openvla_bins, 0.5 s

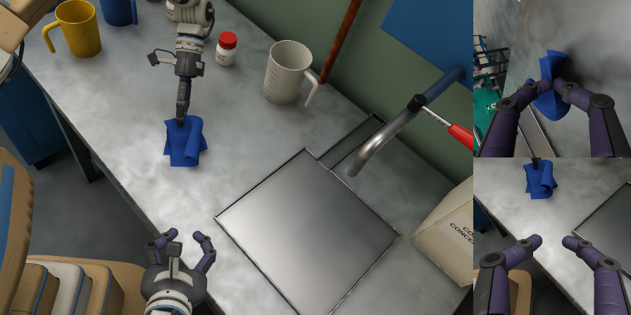R -88 135 615, 0 -42 91, 99 13 6, 24, tips 0 -20 146, 0 20 147. L -123 -81 799, -14 98 16, -3 -16 99, 0, tips 0 8 145, 0 -6 145. Camera 1490, 12 -53 -84

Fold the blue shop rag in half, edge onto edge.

128 128 128 128 128 128 49 128 128 128 128 128 128 128 120 146 128 128 128 0 128 128 128 128 128 128
